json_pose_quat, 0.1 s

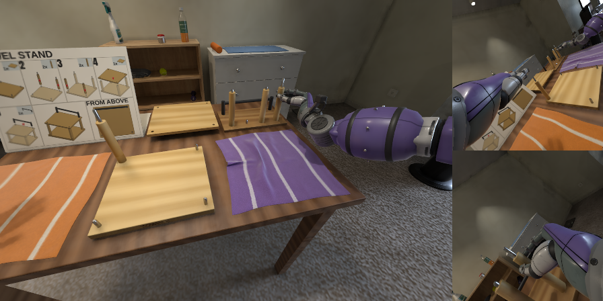R 763 -343 121, 85 53 0, 53 -85 5, 16, tips 15 30 125, 21 61 126, 4 61 125, -13 59 123. L 466 379 203, 29 -24 -93, -71 59 -38, 29, tips 56 -104 74, 27 -143 97, 5 -153 102, -17 -145 98. Base. Head -12 40. Camera 227 -18 348, 75 -16 -64, -21 -98 0
{"right": {"position": [0.763, -0.343, 0.121], "rotation": [0.178, -0.674, -0.210, -0.685], "gripper": 0.016, "thumb": [0.015, 0.030, 0.125], "index": [0.021, 0.061, 0.126], "middle": [0.004, 0.061, 0.125], "ring": [-0.013, 0.059, 0.123]}, "left": {"position": [0.466, 0.379, 0.203], "rotation": [0.081, -0.417, 0.889, -0.174], "gripper": 0.029, "thumb": [0.056, -0.104, 0.074], "index": [0.027, -0.143, 0.097], "middle": [0.005, -0.153, 0.102], "ring": [-0.017, -0.145, 0.098]}, "base": [0.000, 0.000, 0.000], "head": [-0.208, 0.698]}

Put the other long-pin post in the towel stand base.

{"right": {"position": [0.762, -0.342, 0.129], "rotation": [0.179, -0.674, -0.209, -0.685], "gripper": 0.001, "thumb": [0.017, 0.053, 0.117], "index": [0.020, 0.047, 0.121], "middle": [0.005, 0.056, 0.123], "ring": [-0.012, 0.053, 0.121]}, "left": {"position": [0.466, 0.379, 0.204], "index": [0.027, -0.144, 0.096]}}
